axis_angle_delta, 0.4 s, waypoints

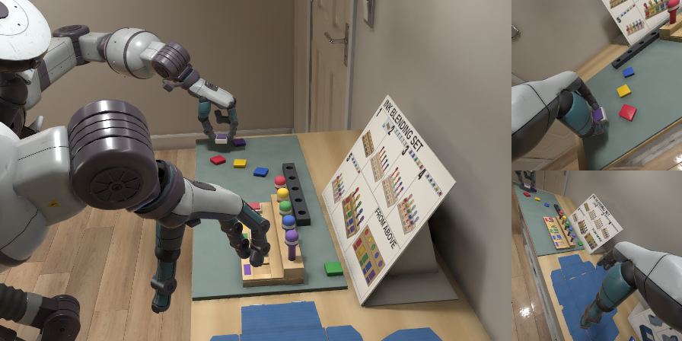R 498 -636 291, 0 0 -100, 87 50 0, 119, tips 21 -14 152, 30 130 154, 6 130 155. L 658 270 66, 6 -1 -100, -97 25 -6, 16, tips 21 -32 153, 23 -82 155, 9 -54 84. Base. Camera 443 -1235 763, 18 86 -48, 98 -22 -3

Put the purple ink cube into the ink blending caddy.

right position: 0.1 0.0 -0.1; thumb: 0.0 0.0 0.0; index: 0.0 0.0 0.0
left position: -0.5 -15.1 1.8; rotation: 0.07 -0.03 -1.00 21.6; gripper: 0.1; thumb: 0.1 -0.6 -0.1; index: 0.1 0.5 -0.1; middle: 0.0 0.0 0.0
base: 0.0 0.0 0.0
